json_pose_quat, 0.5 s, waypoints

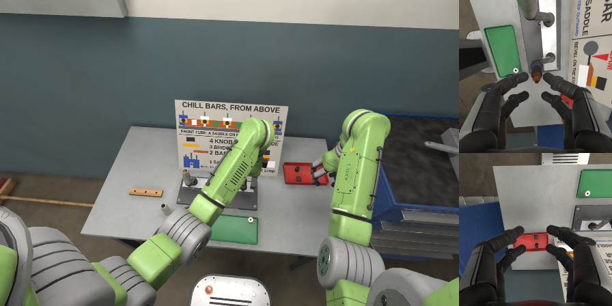R 464 -284 1042, 0 0 -100, -1 100 0, 35, tips 18 -26 146, 18 26 146, -18 26 146, -18 -25 146. L 473 -35 983, -1 0 -100, 99 -15 -1, 22, tips 19 19 146, 18 -19 147, -18 -19 146, -18 19 146. Base. Head 5 55. Camera 105 5 1667, 57 5 -82, 9 -100 0
{"right": {"position": [0.464, -0.284, 1.042], "rotation": [0.000, -0.004, 1.000, 0.002], "gripper": 0.035, "thumb": [0.018, -0.026, 0.146], "index": [0.018, 0.026, 0.146], "middle": [-0.018, 0.026, 0.146], "ring": [-0.018, -0.025, 0.146]}, "left": {"position": [0.473, -0.035, 0.983], "rotation": [0.002, -0.757, -0.653, 0.002], "gripper": 0.022, "thumb": [0.019, 0.019, 0.146], "index": [0.018, -0.019, 0.147], "middle": [-0.018, -0.019, 0.146], "ring": [-0.018, 0.019, 0.146]}, "base": [0.000, 0.000, 0.000], "head": [0.086, 0.959]}

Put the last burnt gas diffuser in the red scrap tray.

{"right": {"gripper": 0.036}, "left": {"position": [0.463, -0.029, 0.984], "rotation": [0.003, -0.917, -0.398, 0.000], "index": [0.018, -0.019, 0.146], "middle": [-0.018, -0.018, 0.146], "ring": [-0.018, 0.018, 0.146]}, "head": [0.087, 0.959]}
